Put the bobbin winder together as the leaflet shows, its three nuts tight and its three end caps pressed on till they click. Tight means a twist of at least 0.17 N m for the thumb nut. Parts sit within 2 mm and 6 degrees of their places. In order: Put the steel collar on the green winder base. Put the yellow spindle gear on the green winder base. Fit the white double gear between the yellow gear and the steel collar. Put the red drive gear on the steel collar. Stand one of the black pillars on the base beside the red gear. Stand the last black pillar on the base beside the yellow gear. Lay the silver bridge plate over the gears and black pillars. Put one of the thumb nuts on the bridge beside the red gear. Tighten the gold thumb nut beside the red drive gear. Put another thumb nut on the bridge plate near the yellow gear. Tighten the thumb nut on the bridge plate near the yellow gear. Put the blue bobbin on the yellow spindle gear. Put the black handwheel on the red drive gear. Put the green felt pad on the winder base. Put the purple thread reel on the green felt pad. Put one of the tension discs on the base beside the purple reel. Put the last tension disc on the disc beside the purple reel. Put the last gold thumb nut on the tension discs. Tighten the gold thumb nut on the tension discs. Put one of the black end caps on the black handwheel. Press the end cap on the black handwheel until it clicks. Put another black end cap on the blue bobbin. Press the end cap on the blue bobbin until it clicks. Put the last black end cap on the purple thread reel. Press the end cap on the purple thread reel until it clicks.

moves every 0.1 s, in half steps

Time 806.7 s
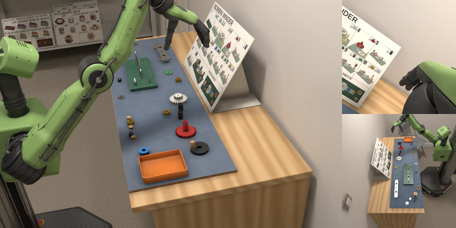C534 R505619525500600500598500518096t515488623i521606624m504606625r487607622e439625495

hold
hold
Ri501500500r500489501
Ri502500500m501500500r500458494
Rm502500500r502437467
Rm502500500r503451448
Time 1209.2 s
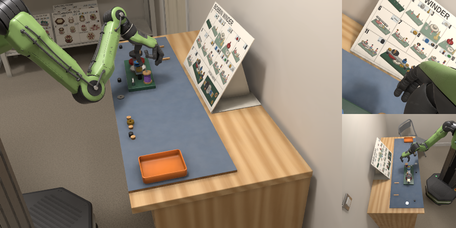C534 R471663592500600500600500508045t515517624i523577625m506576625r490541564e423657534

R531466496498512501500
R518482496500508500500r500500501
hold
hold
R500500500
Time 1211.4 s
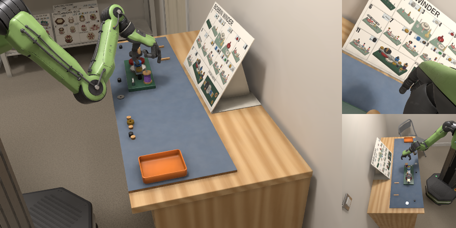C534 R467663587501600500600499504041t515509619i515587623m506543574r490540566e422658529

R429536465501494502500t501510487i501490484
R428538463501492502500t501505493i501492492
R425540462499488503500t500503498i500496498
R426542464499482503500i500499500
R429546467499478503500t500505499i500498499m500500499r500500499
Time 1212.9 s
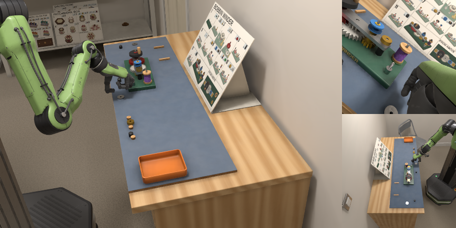C534 R441685574500600500595500531024t516520607i517574608m506543575r490540566e400662498

R500504500
R500508500500498500500
R500512500
R500512500500498500500
R500512500500496500500
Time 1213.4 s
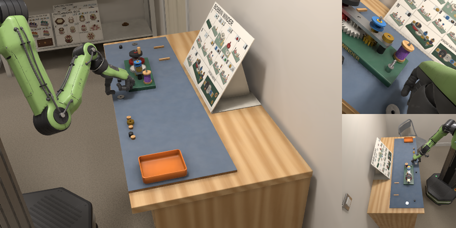C534 R441687573500600500595500532024t516520607i517574608m506543575r490540566e399662497

R500512500
R500512500500496500500
R498512501
R498510501500496500500
R500510500
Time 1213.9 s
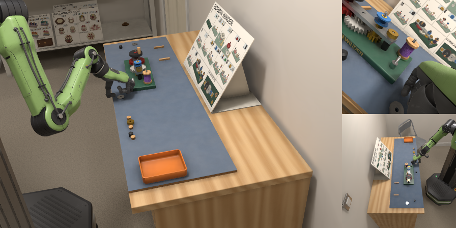C534 R441691573500600500594500535024t516520607i517574608m506543575r490540566e398662496

R500512500500498500500
R500512500500496500500
R500512500
R500508500
hold
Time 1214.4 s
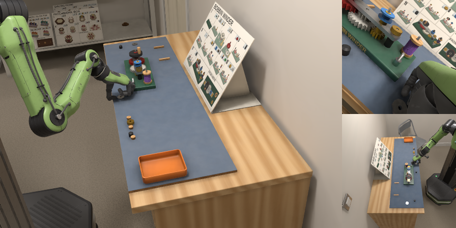C534 R441693574500600500593500537023t516520607i517573607m506543575r490540566e397662495

hold
Rt501505500i500495501
hold
hold
R499502498t500503499i500495500
hold
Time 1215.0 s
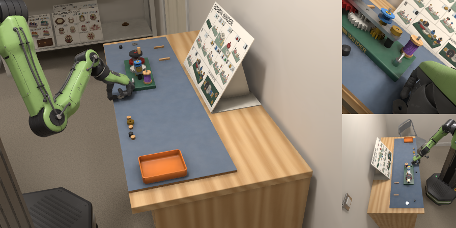C534 R441693574500600500593500537016t517525607i517568608m506543575r490540566e397662495

Rt500502500i500495500
R500500500t501502500i501495500
Rt501503500
Rt500499500i500499500m500500499
Rt500502499i500498499m500500497r500500498
R500502500i500497498r500500497
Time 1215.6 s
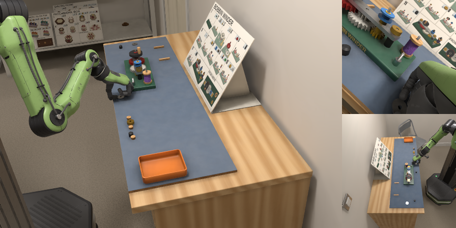C534 R441693573500600500593500537012t517527606i518564608m506543573r490540566e397662495

Rt500504499i500496499m500500497r500500497
R500502500m500500497r500500497
Ri501495498m500500497r500500497
Rm500500497r500500497
hold
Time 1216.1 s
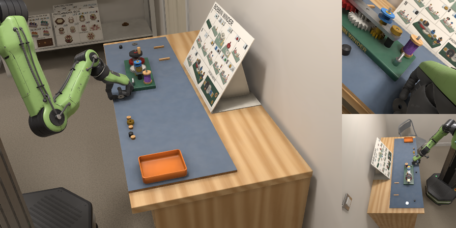C534 R441693573500600500593500537011t517528606i518565608m506544568r490540560e397662495

Rm500500497r500501497
R501500502
R501494502497496499500
R501484502495494498500m500501498r500501499
R500470500494496496500
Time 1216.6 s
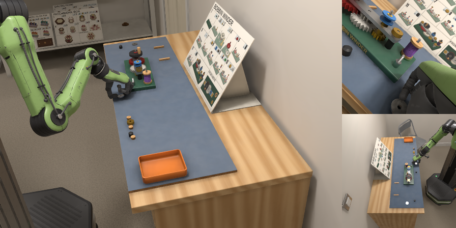C534 R441691574501600497592500539011t517528607i518564608m506544565r490542557e397662496

R504460505494498496500
R513450518494500496500
R525448535492498497500
R538456553492494497500
R546468562493490499500
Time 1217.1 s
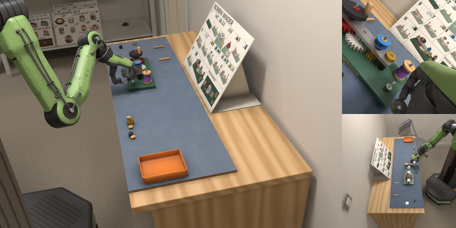C534 R447679582504600491591500542012t517528607i518564608m506545564r490542557e403665510

R540482554497490499500
R529494539499494498500
R517504523500496500500
R510510511500496500500
hold
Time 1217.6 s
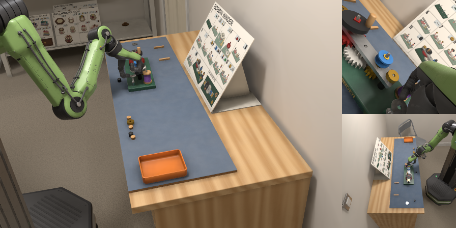C534 R453679589505599490588501547012t517528607i518564608m506545564r490542557e406666522

R500504500
R500500500502500499500
hold
hold
hold
R497504499
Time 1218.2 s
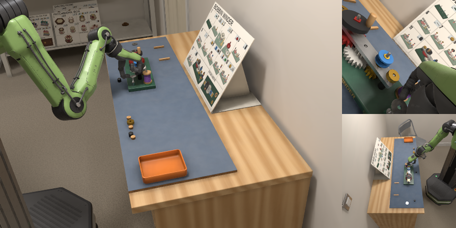C534 R453679589505599491588500547012t517528607i518564608m506545564r490542557e406666521

R497506499
R499510498
R500512500500498500500
R500512500
R500512500500498500500
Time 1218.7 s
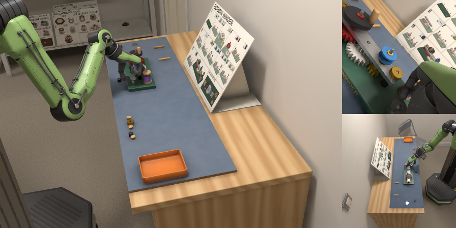C534 R453682589505599491588500548012t518528607i518564608m506545564r490542557e405666520

R500512500500498500500
R500512500
R500512500500498500500
R500512500
hold
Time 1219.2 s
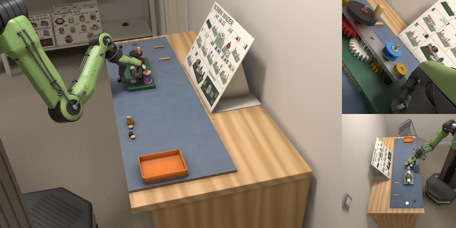C534 R453685589505599491587500550012t518528607i518564608m506545564r490542557e404667519

hold
R500502500500500500500
hold
Rt499502499i500496499
R500500500t500501500i500499500
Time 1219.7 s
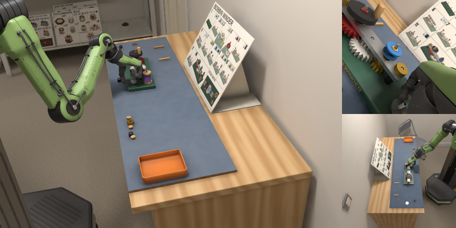C534 R453685589505599491587500550012t517528607i518564608m506545564r490542557e404667518

R500498500t500499500i500501500
Rt500497500i500502500
R500498500t500496500i500504500
Rt500495500i500505500
R498496501t500496500i499507500m500499505r500499504
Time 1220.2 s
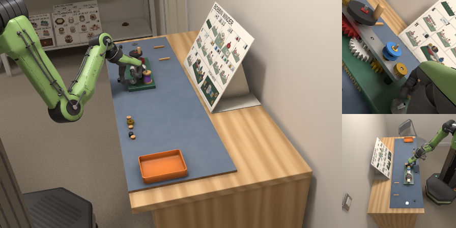C534 R453685589505599491587500550019t517523607i518569608m506545564r490542557e404667519

R500482500503506501500m500500506r500499505
R501466502505514502500t499499500m500500506r500499506
R506444508505516502500m500500505r500499505
R515430522505514502500m500499504
R525436548506506504500
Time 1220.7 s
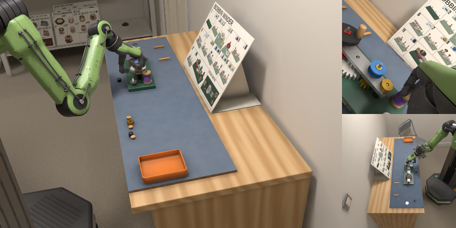C534 R454672593503600495591499541022t516521607i517573608m506543573r490540565e409665525

R534452573504496505500i499500500r500500501
R540464587503490503500i500499500
R542472591505488502500
R542474591505488502500
R542476591505488502500
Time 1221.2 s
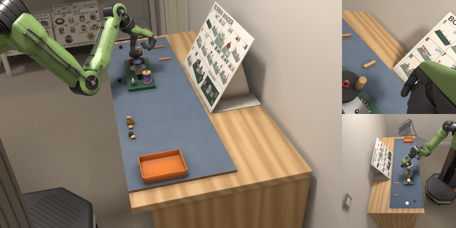C534 R465664616500600499587501549022t516521607i517572608m506543574r490540566e415660550

R542474591504486500500
R539476590502484499500
R532480573502486499500
R524486553502490499500
R513492527
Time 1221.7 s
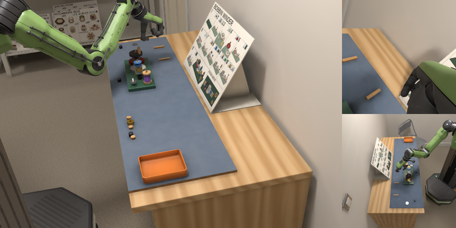C534 R473659635499600500581501558022t516521607i517572608m506543574r490540566e419650568

hold
hold
hold
B500500505
B500500516
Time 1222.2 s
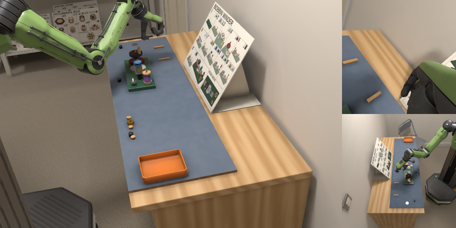C534 R472659636500600500581500559022t516521607i517572608m506543574r490540566e419649569

B500500533
R497500503500498500500 B500500549
B500500562
R499500503 B500500568
B500500569
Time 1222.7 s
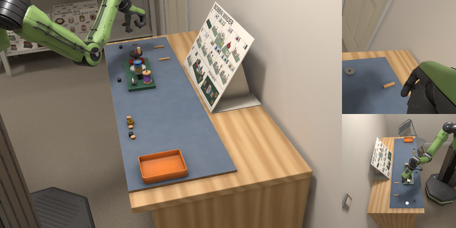C534 R450659664500600500567500574022t516521607i517572608m506543574r490540566e412649585

R500500500 B500500564
B500500555
B500500542
B500500525
R501500497
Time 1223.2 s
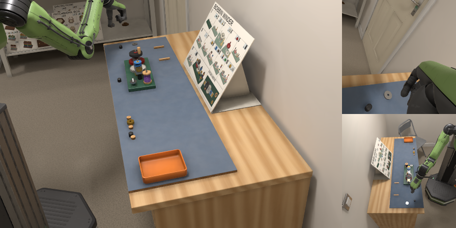C534 R429659681500600500554500584022t516521607i517572608m506543574r490540566e403649600

R503500497
R502500499500500500500
R500500500
hold
hold
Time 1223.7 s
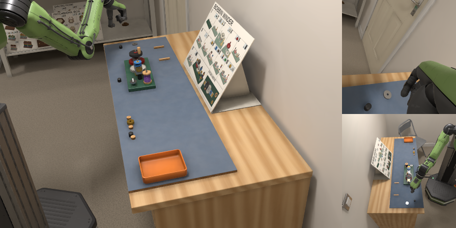C534 R430659681500600500555500584022t516521607i517572608m506543574r490540566e403649599

R510512511t500499500i500501500
R518528525
R529544539
R537556551
R545566559
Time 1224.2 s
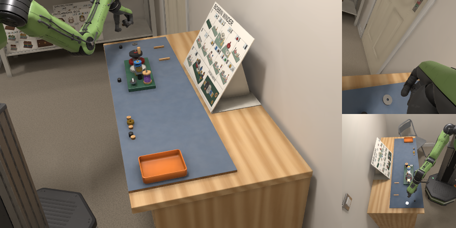C534 R437669690500600499555501584023t516520607i517573608m506543574r490540566e404646602

R546568562
R542562553
R532552540502498499500
R520542524
R510534513
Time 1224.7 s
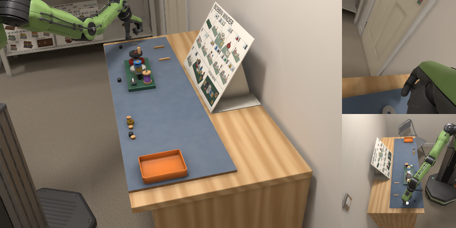C534 R445684701499600499554501584023t516520607i517573608m506543574r490540566e406634611

R504520505
R501506502502500499500
hold
R499500498
hold
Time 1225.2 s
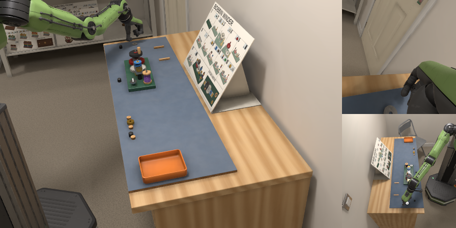C534 R445685701500600500554500584023t516520607i517573608m506543574r490540566e406634612

hold
hold
R500504500
R500508500
R500512500500498500500
R500512500
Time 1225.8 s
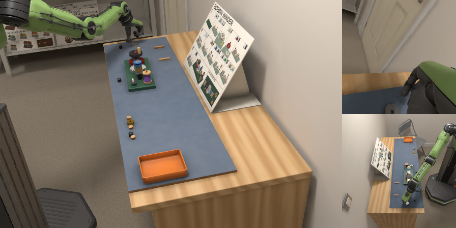C534 R445687701500600500553500585023t516520607i517573608m506543574r490540566e406634612

R500512500
R500510500
R500512500
R500510500
R500512500
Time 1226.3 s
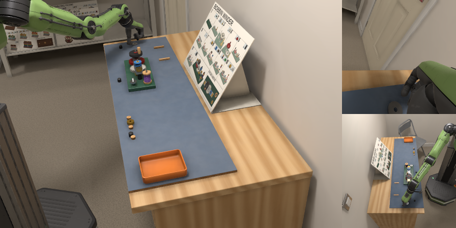C534 R445690701500600500553500585023t516520607i517573608m506543574r490540566e406633612

R500512500
R500512500
R500510500500498500500
R500510500
R500508500
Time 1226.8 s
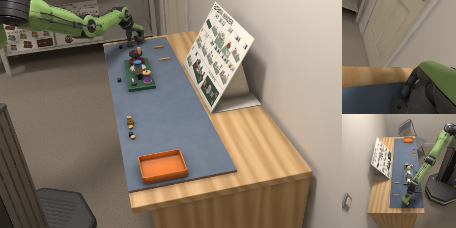C534 R445693701500600500552500585023t516520607i517573608m506543574r490540566e406632613

hold
R497504499500500500500t500500499
hold
Ri499501500
Rt501502500i500499500
Rt501505500i501495500
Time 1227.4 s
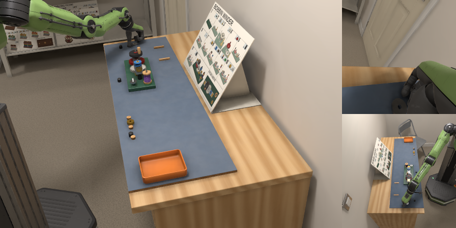C534 R445693701500600500552499585023t516521606i517573607m506543574r490540566e406633613

R500502500
Ri500496500
Ri500496501
Rt500502501i500496501
Rt500502501i500496501
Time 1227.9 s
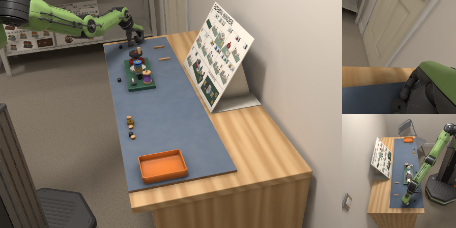C534 R445693701500600500552500585013t517526607i517566608m506543574r490540566e406632613

Rt500503500i500495500
Rt500504500i500495500
Rt500500499i500499499
Rt500503498i500497498m500500498r500500498
Rm500500497r500500497
Ri501496499m500500497r500500497
Rt500503499m500500497r500500497
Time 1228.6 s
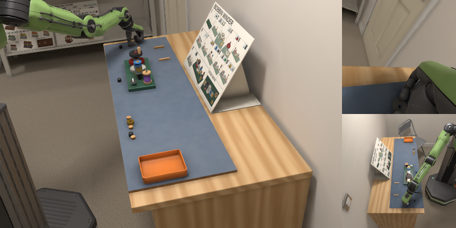C534 R445693701500600500552500585011t517528606i518565607m506543571r490540563e406632613

Rm500500497r500500497
Rm500500497r500500497
R500502500
Rm500500497r500501498
hold
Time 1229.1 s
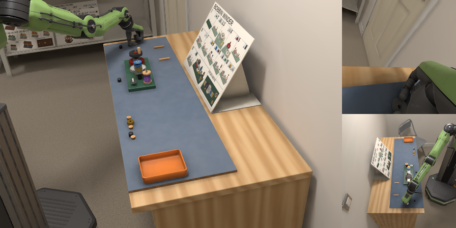C534 R445693701500600500552500585011t517528607i518564608m506543566r490541559e406632613

hold
R500496500m500501499r500501499
R499488498501502502500
R499478494501506502500
R497472488501506502500
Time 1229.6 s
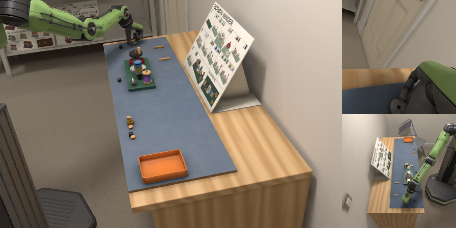C534 R445690700499600500554500584011t517528607i518564608m506544564r490542558e406635612

R491464476501506502500
R485460458501508502500
R478460438501510502500
R472462420501512502500
R467462410501512502500
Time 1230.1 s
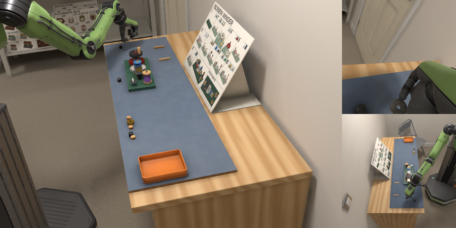C534 R440680685498600502562499579011t517528607i518564608m506544564r490542558e405649599

R464462409501512502500
R463464407499514503500
R465464406499514503500
R465462406499514503500
R463462407499514503500
